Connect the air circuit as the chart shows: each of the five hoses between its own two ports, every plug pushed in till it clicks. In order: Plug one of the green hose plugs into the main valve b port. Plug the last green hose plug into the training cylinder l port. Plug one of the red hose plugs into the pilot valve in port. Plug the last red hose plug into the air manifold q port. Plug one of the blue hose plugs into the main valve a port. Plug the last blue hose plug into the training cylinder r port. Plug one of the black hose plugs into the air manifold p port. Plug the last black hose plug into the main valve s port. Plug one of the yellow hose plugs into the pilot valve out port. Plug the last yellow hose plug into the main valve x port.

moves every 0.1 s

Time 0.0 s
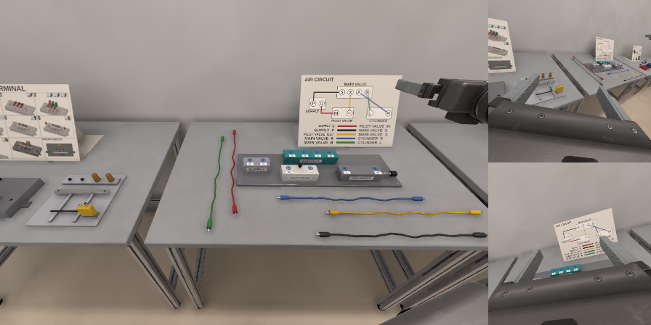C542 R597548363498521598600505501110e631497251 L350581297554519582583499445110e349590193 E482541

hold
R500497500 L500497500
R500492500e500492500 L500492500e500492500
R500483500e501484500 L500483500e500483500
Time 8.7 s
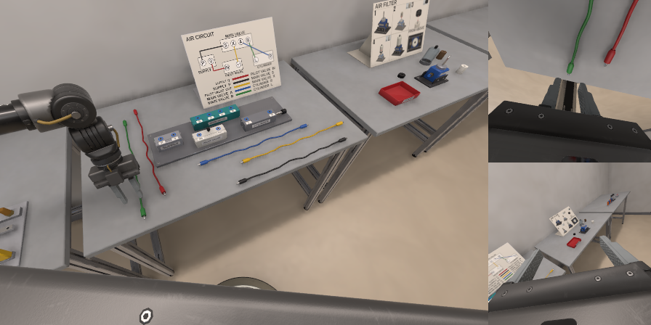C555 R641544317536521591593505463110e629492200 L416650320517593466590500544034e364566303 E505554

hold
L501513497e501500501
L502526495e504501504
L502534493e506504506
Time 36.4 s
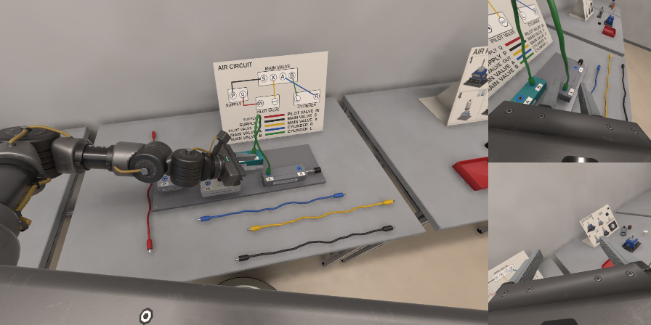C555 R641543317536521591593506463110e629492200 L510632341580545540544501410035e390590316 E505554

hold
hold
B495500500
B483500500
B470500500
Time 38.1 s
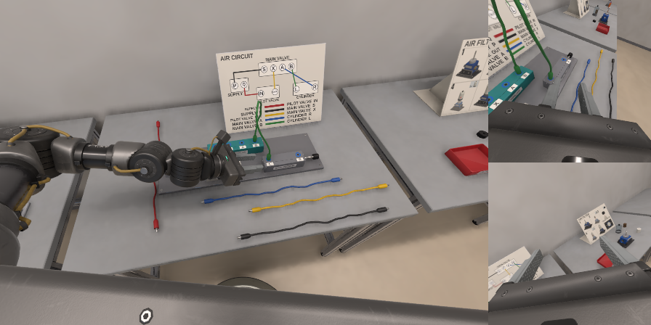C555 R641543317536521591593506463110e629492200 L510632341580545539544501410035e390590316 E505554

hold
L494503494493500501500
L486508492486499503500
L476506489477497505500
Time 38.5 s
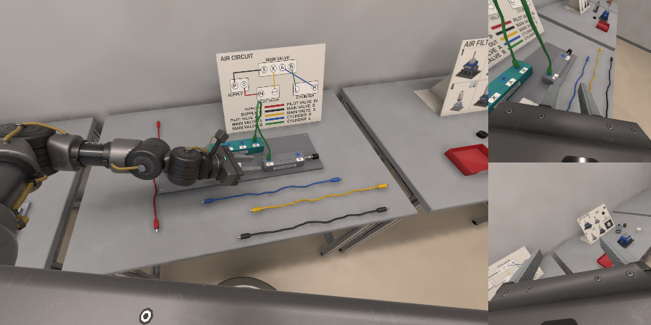C555 R641543317536521591593506463110e629492200 L507633340579549536544494410035e388588317 E505554

L469500485471494507500
L460490482467492510500
L454482480466489512500e486439505
L449478480466486514500e487436501
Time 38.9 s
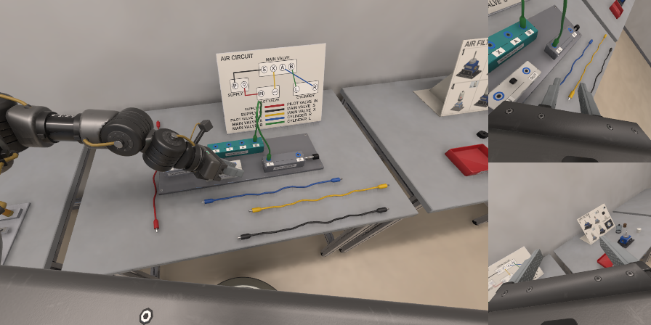C555 R641543317536521591593505463110e629492200 L495631334572566521553467422035e383569319 E505554

Re500500500 L447477480467484516500
L445480480469483517500
L443484480470481518500
L443494479472480519500
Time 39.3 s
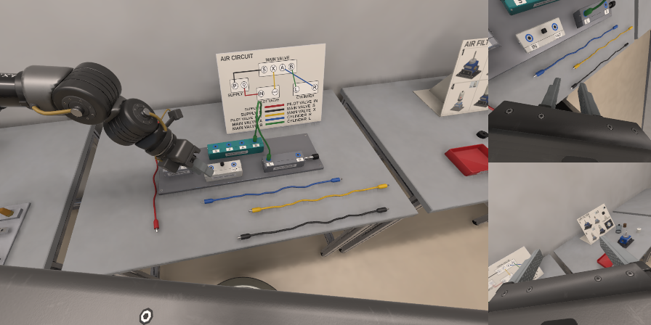C555 R641543317536521591593506463110e629492200 L471622325551586500578453460035e376549315 E505554

L442502479473479519500
L444514479476478520500
L446524480478478520500
L450534481480480520500
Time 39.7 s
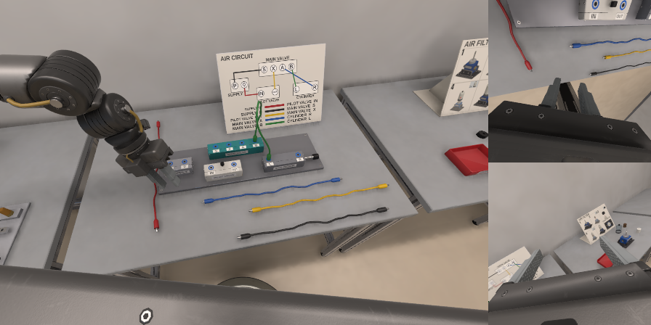C555 R641543317536521591593506463110e629492200 L449627317531593482595469500035e371546311 E505554

L454541482482481518500e499515499
L463542485487484516500e501515503
L471539488490487513500
L479531492493491510500
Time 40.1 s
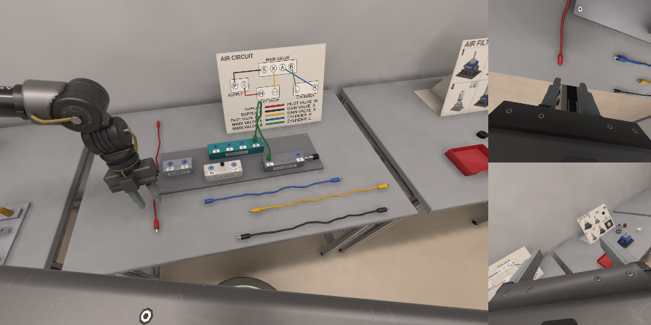C555 R641543317536521591593505463110e630492200 L434643311517593468596492527035e371553311 E505554

L485525493495494507500
L492514497498496504500
hold
hold
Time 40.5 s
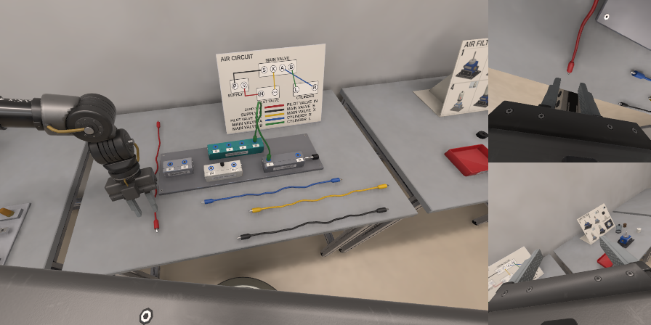C555 R641544317536521591593506463110e630492200 L430650309513593465594500533035e371557311 E505554

hold
hold
hold
L500512498500501500500
L501525496
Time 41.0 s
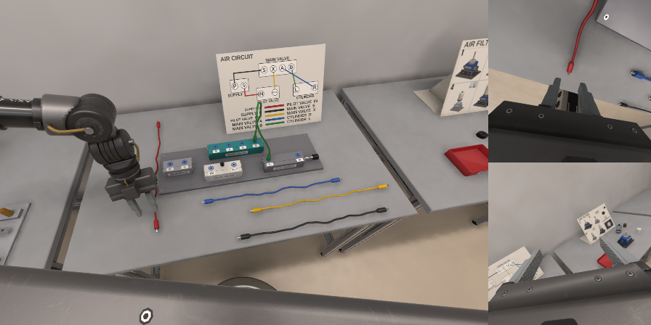C555 R641544317536521591593506463110e629492200 L430650309513593465594500533035e372558312 E505554

L501535495
L502535495500501500500
L501529495
L501521496
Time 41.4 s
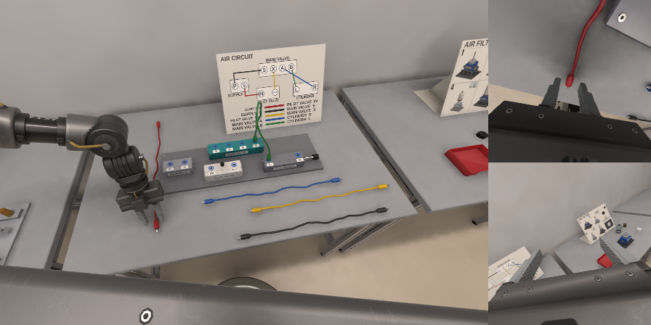C555 R641544317536521591593505463110e630492200 L431664307512593464595500531035e375566313 E505554

L500511498
hold
L500500500
L500500500500500500465
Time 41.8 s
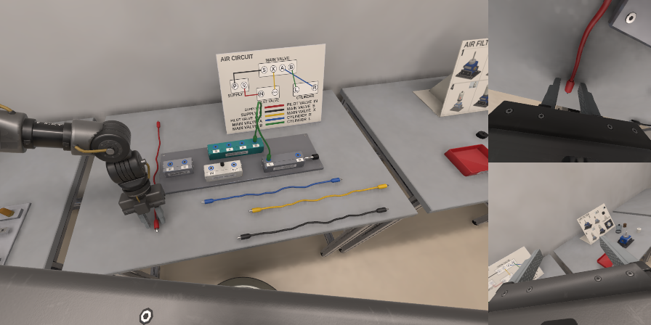C555 R641544317536521591593505463110e630492200 L431667306512593464595500532035e375568313 E505554

hold
hold
hold
hold
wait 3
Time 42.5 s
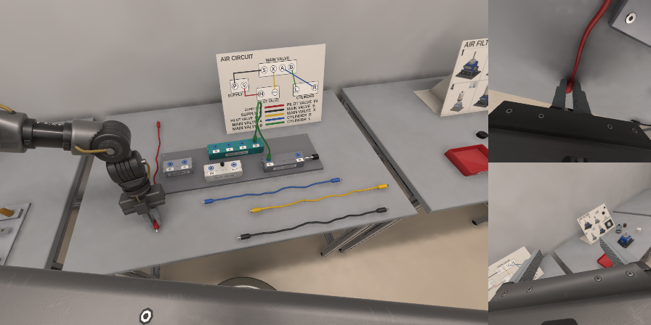C555 R641544317536521591593506463110e630492200 L431667306512593464595500532013e375568313 E505554

L501488500
L502476502e497484500
L503463504502502496500e489474494
L503457505505506492500
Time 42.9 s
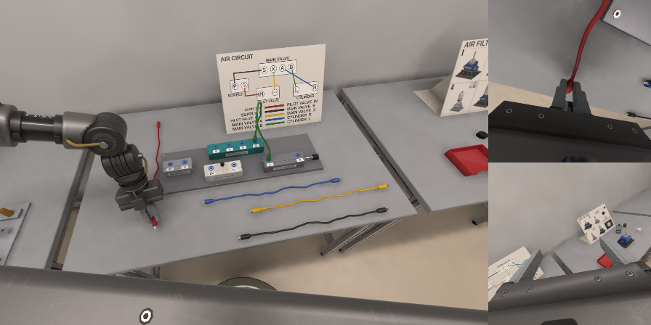C555 R641544317536521591593505463110e630493200 L431661307512593465595499531013e373563312 E505554

L503459506511513484500
L504464507516518478500
L505470508521521475500
L506472511524521475500
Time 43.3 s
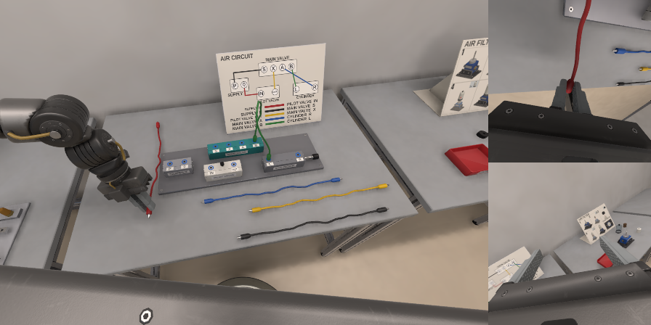C555 R641543317536521591593506463110e629492200 L432645310528593477596474511013e360555299 E505554

L508476514526521476500
L510478517527520478500
L513482520530520480500
L514486523532519482500
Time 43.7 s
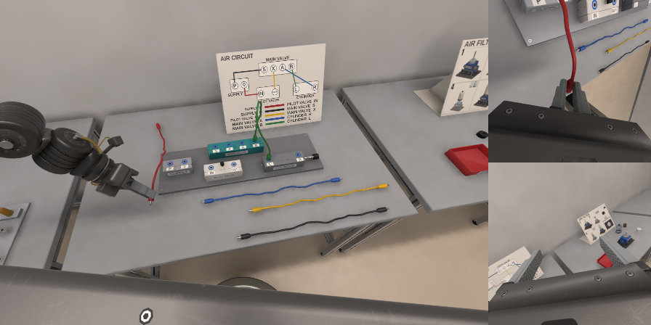C555 R641543317536521591593506463110e629492200 L436635315553585498580449469013e350557282 E505554

L516492525534517484500
L516496527535515485500
L517499528536513487500e498512493
L517502529537511489500e501514500
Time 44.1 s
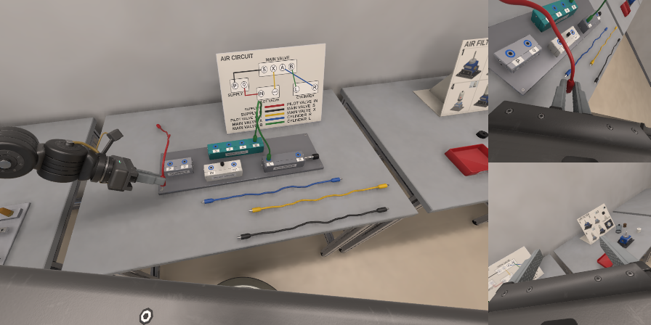C555 R641543317536521591593506463110e629492200 L443632326572567519558458430013e347561276 E505554

L517504529536509491500e505518507
L517507528534507492500e508523512
L518512527526505495500e513524520
L517517526518502497500e516524524
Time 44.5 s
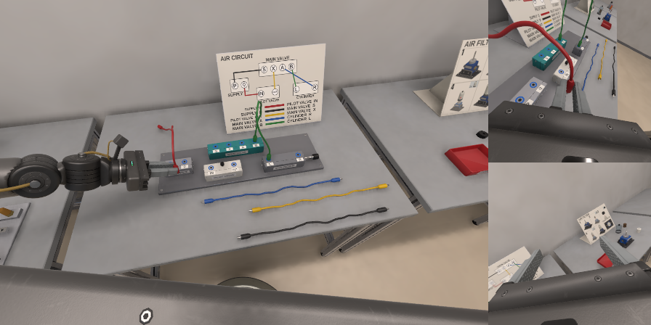C555 R641543317536521591593506463110e629492200 L450634338582544537544494410013e350569281 E505554

L514518521
L510518513503500499500
L505512505
L502505501
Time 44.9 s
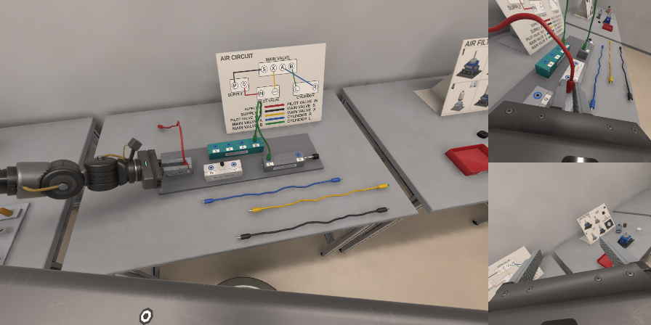C555 R641543317536521591593506463110e629492200 L454640344583539540543500410013e355575287 E505554

hold
hold
hold
hold
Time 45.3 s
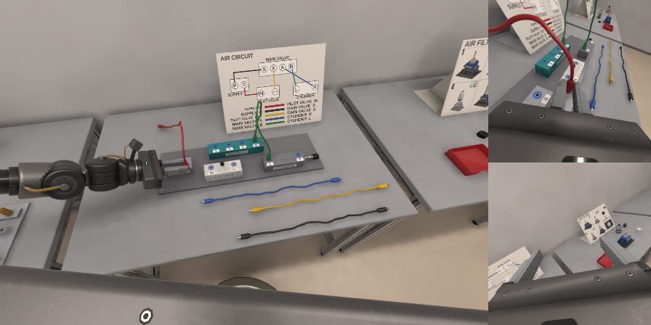C555 R641543317536521591593505463110e629492200 L454641344583539540543500410013e355575288 E505554

hold
hold
hold
hold
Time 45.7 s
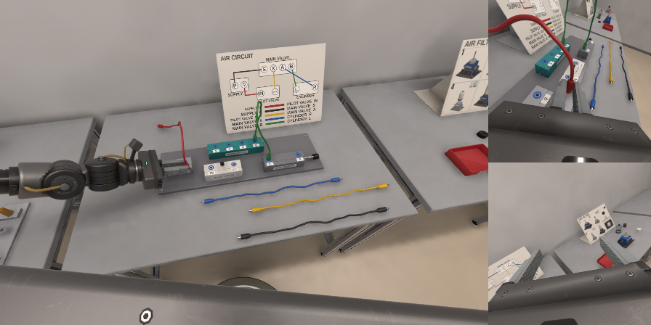C555 R641543317536521591593506463110e629492200 L454641344583539540543500410013e355575288 E505554

hold
hold
hold
hold
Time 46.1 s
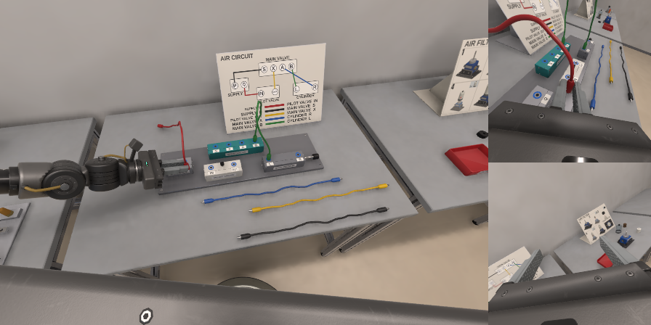C555 R641543317536521591593506463110e629492200 L454641344583539540543500410013e355575288 E505554

hold
hold
hold
hold
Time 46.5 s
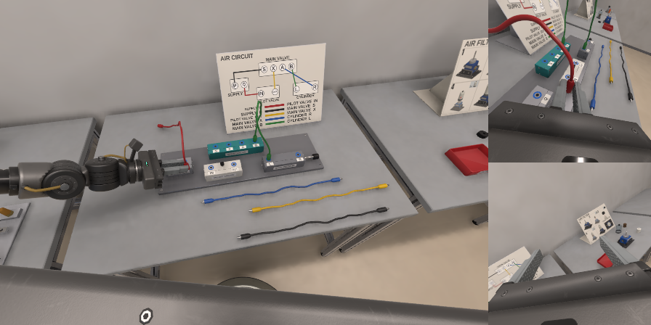C555 R641543317536521591593506463110e629492200 L454641344583539540543500410013e355575288 E505554

hold
hold
hold
L510502504
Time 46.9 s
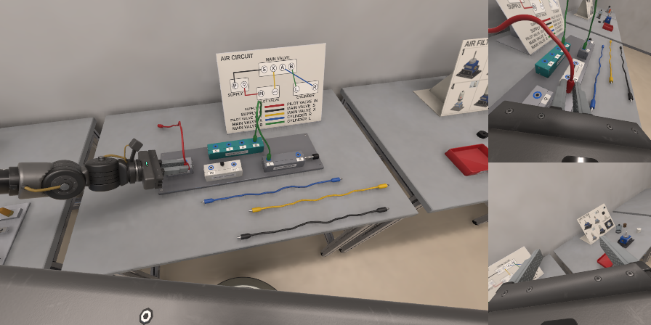C555 R641543317536521591593506463110e629492200 L455641345583539540543500410013e355575288 E505554

L519504508
L525505511501500499500
L526505512
L529507513
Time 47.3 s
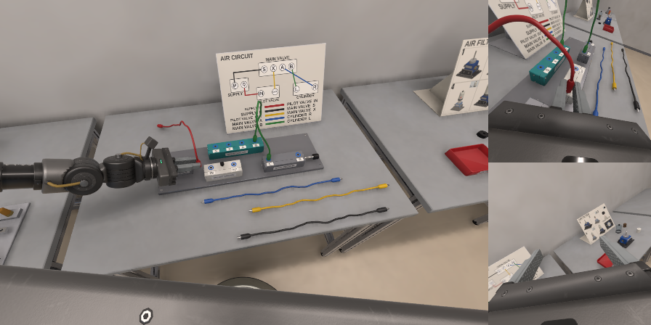C555 R641543317536521591593506463110e629492200 L464643349583538540543500410013e360579294 E505554

L531508513
L522510509
L509510504
L501509501
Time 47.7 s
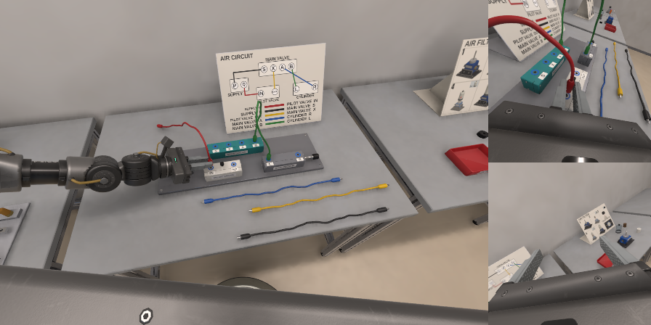C555 R641543317536521591593506463110e629492200 L471647352583538540543500410013e367584300 E505554

L499507499
L499508499e504502503
L500509500e504503503
L500513500
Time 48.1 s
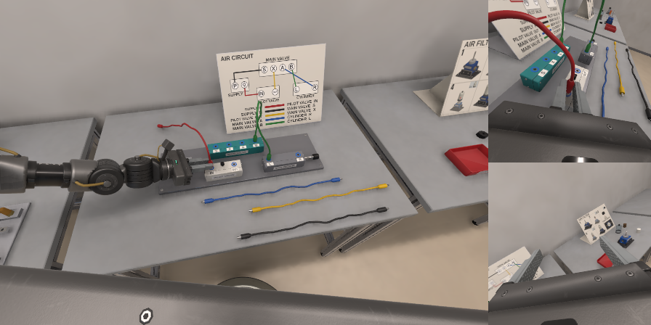C555 R641543317536521591593506463110e629492200 L472649353584537541543501410013e368585301 E505554

L501515500
L500515499
L500518499
L499518499
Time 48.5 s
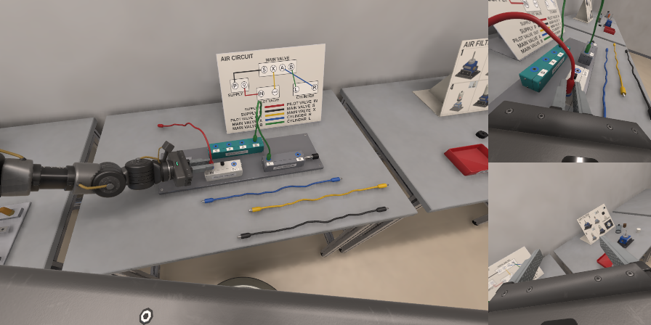C555 R641543317536521591593506463110e629492201 L472650353584534541543501410013e369588302 E505554

L499517499
L499512499
L499508499
L499507499
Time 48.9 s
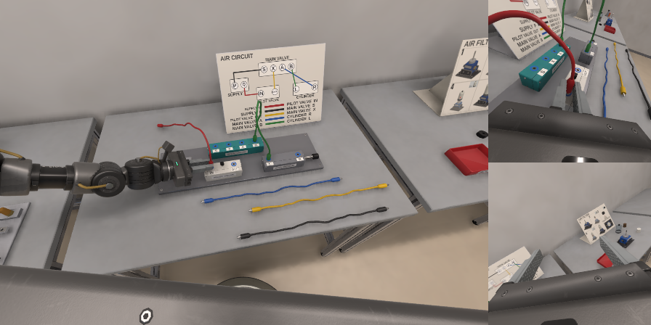C555 R641543317536521591593506463110e629492200 L472650353584536541543501410013e369587301 E505554

L499506499
hold
hold
hold
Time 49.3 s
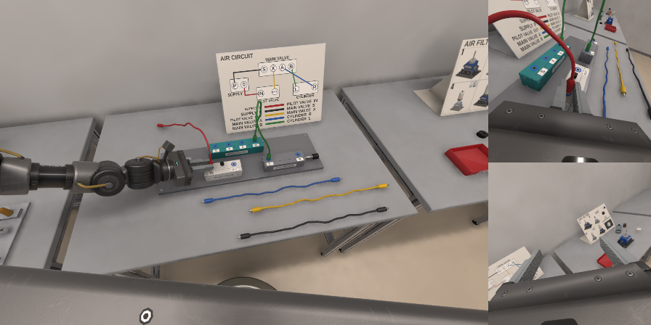C555 R641543317536521591593506463110e629492200 L472650353584536541544501410013e369587301 E505554

L499507499
L499509499499500501500
L499512499500500498500
L498514498501500496500
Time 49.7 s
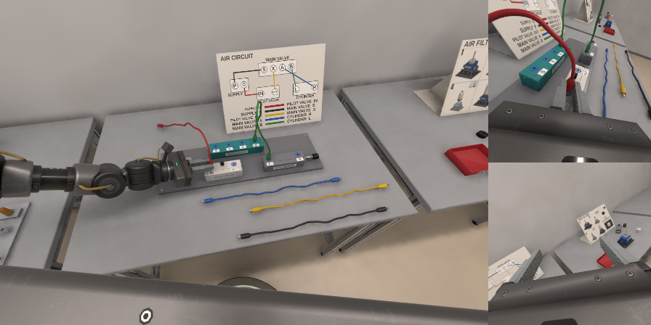C555 R641543317536521591593506463110e629492201 L472651353585532541544501410013e369588301 E505554

L498514498501500498500
hold
L500509499497500505500
L501509500495500509500
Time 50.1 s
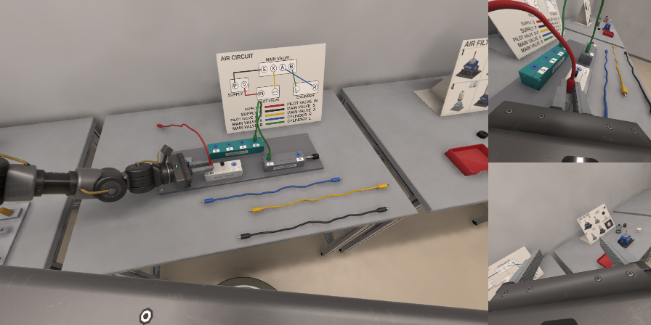C555 R641543317536521591593506463110e629492200 L472652352585531542544501410013e369590300 E505554

L502509500494500511500
L502509500494501511500
L502509500495501508500
L501508500497500504500
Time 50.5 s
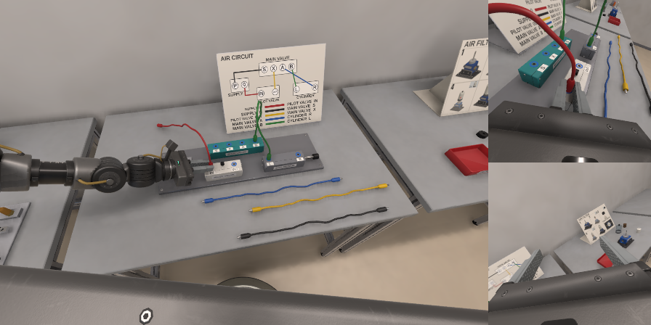C555 R641543317536521591593506463110e629492200 L472652353581543539543500410013e369586302 E505554

L501508500500500499500
L500508499502500496500
L500507499501500496500
hold
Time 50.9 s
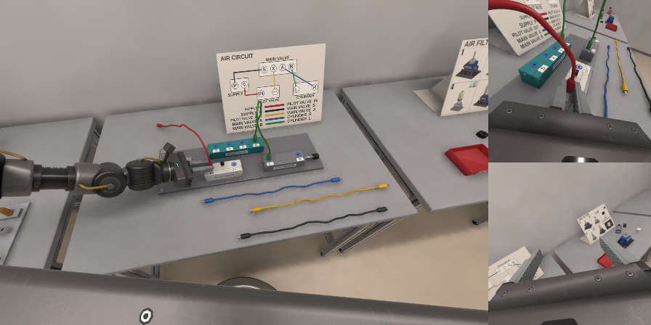C555 R641543317536521591593506463110e629492200 L472652353584536541544500410013e369588301 E505554

L501503499
L501499499
L501498499
hold
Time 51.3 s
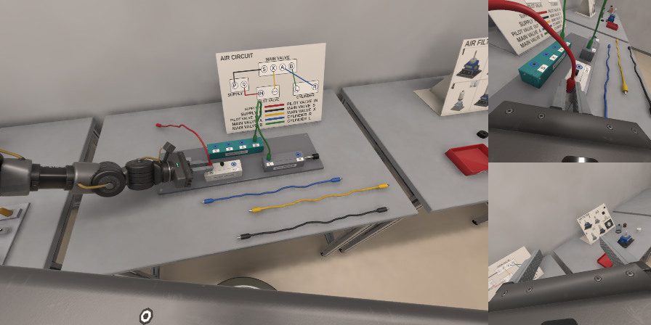C555 R641543317536521591593505463110e629492200 L471652352583538541544500410013e369588300 E505554

hold
hold
hold
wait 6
L500499499500501500513
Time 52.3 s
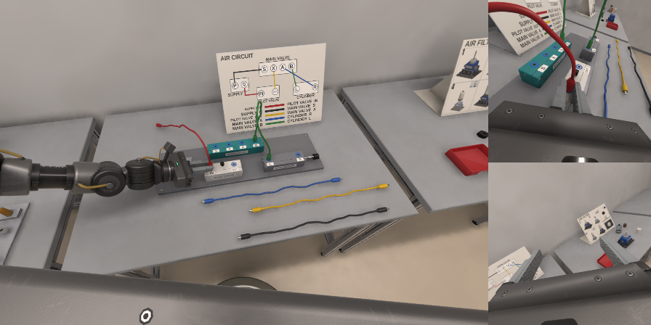C555 R641543317536521591593505463110e629492200 L472652352583538541544500410013e369587300 E505554

hold
hold
L500499500
L500499500
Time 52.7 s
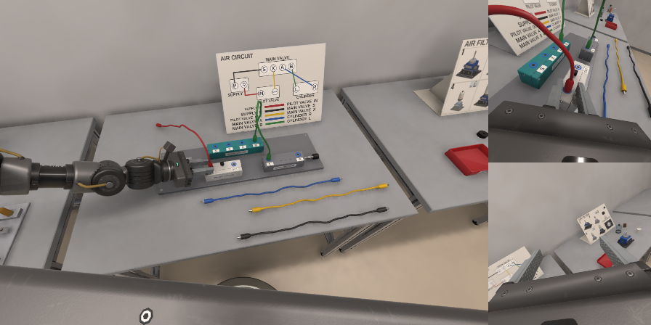C555 R641543317536521591593506463110e629492200 L472652352583538540543500410026e369587301 E505554

L500497500
L501496500
hold
L500499500501501500500
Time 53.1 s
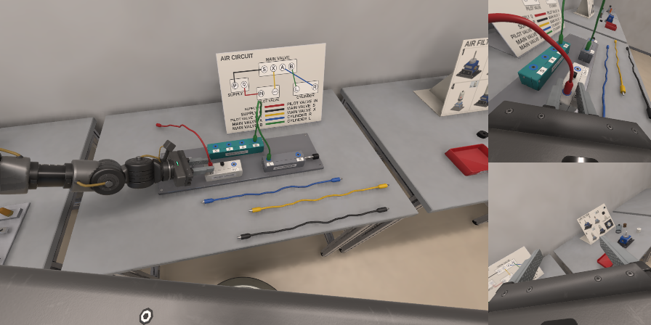C555 R641543317536521591593505463110e629492200 L472650352583538540543500410026e369587301 E505554

hold
L499501500500500500474
hold
hold
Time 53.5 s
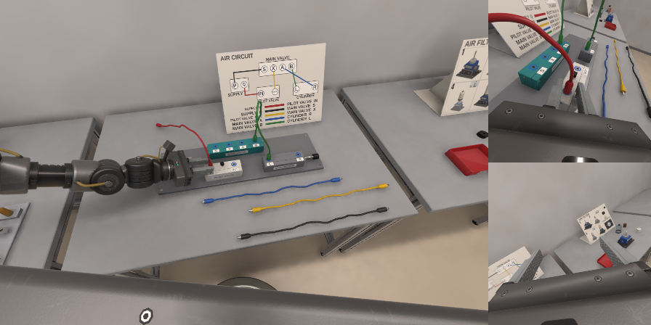C555 R641543317536521591593505463110e629492200 L472651352584538540543500410025e369587301 E505554

hold
hold
hold
hold
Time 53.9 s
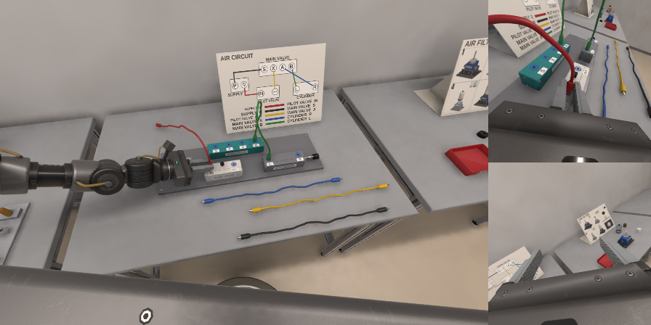C555 R641543317536521591593505463110e629492200 L472651352583538540543501410013e369587301 E505554

hold
L501504499
L501508498499500499500
L501510498
